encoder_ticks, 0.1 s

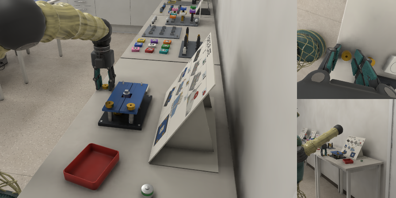R joints 114 1 69 92 115 71 3, 647 254 841, 1 1 -100, 98 -18 0, 42. Torso joints 463. Base. Camera 822 -769 1358, 1 87 -50, 100 0 1
3351,2061,2838,3095,3356,2850,2077,42,463,0,0,2048

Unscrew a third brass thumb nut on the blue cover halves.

3364,2063,2847,3091,3370,2863,2088,42,463,0,0,2048
